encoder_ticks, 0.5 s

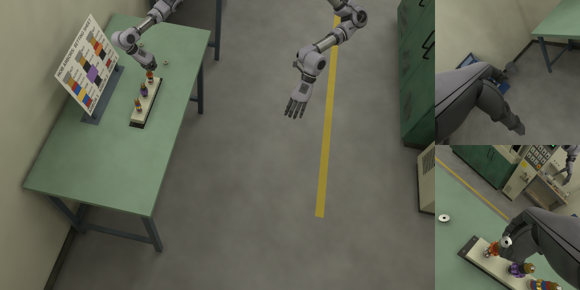R joints 28 18 60 49 -107 -115, 462 -344 172, 0 0 -100, -36 93 0, 22, tips 16 27 124, 22 64 125, 5 64 125, -12 43 56, -28 40 50. L joints -24 56 122 30 -54 33, 408 432 305, 0 0 -100, -100 0 0, 96, tips 15 12 123, 26 -105 124, 5 -106 125, -16 -106 122, -40 -102 103. Torso joints 738. Base. Camera 1473 570 1677, -45 -21 -87, -48 88 3
2362,2253,2735,2605,834,738,22,16,27,124,22,64,125,5,64,125,-12,43,56,-28,40,50,1780,2680,3433,2392,1439,2420,96,15,12,123,26,-105,124,5,-106,125,-16,-106,122,-40,-102,103,738,0,0,2048

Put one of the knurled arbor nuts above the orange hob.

2323,2271,2785,2654,888,843,8,17,43,120,21,56,123,5,56,122,-12,43,56,-28,40,50,1780,2681,3433,2392,1440,2420,96,15,12,123,26,-105,124,5,-106,125,-16,-106,122,-40,-102,103,738,0,0,2048
